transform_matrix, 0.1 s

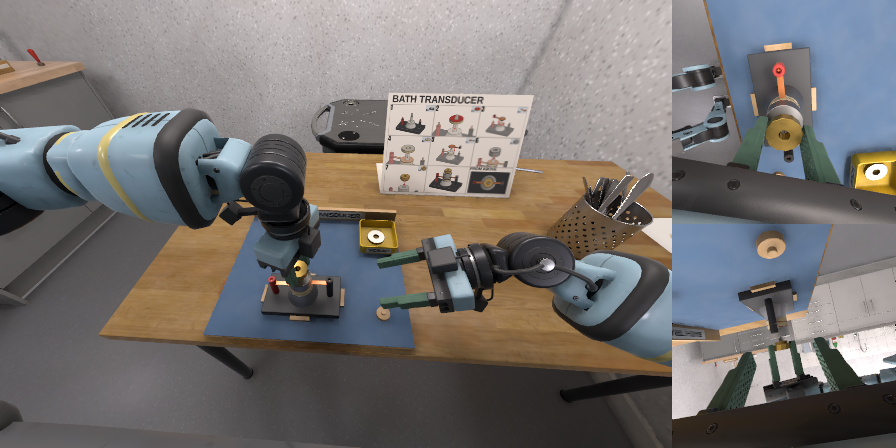R 421 -71 126, 0 91 -42, -100 0 0, 66. L 440 88 120, 0 0 -100, 94 -33 0, 37. Base. Camera 220 5 478, 69 4 -72, 6 -100 0
right matrix: -0.001 -1.000 0.003 0.421 -0.423 0.004 0.906 -0.071 -0.906 0.000 -0.423 0.126; gripper: 0.066
left matrix: 0.328 0.945 -0.002 0.440 0.945 -0.328 0.000 0.088 -0.001 -0.002 -1.000 0.120; gripper: 0.037
base: 0.000 0.000 0.000

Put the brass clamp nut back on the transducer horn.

right matrix: -0.002 -1.000 0.003 0.421 -0.421 0.004 0.907 -0.071 -0.907 0.001 -0.422 0.126
left matrix: 0.328 0.945 -0.002 0.440 0.945 -0.328 0.000 0.088 -0.001 -0.002 -1.000 0.118; gripper: 0.030
